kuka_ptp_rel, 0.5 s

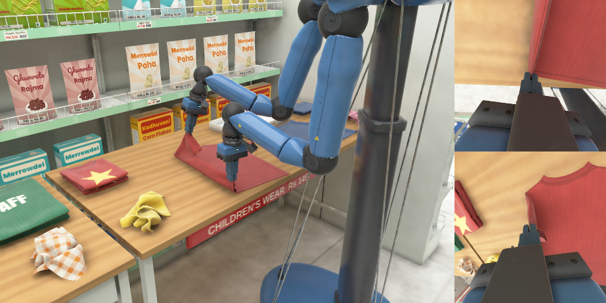R joints 5 10 109 4 -102 49, 538 -244 940, 29 4 -96, -76 -59 -26, 2. L joints -37 -2 110 -2 -107 -15, 355 13 862, 3 1 -100, -79 -61 -3, 3. Torso joints 721. Base. Camera 295 1164 1454, 6 -92 -40, -100 -6 -1

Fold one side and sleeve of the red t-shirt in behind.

R: PTP_REL {A1 8.69, A2 -7.85, A3 2.52, A4 9.81, A5 8.29, A6 -6.72}
R: GRIP(3.0)
L: PTP_REL {A1 -6.67, A2 -1.31, A3 -0.06, A4 -5.86, A5 1.84, A6 5.15}
L: GRIP(0.0)
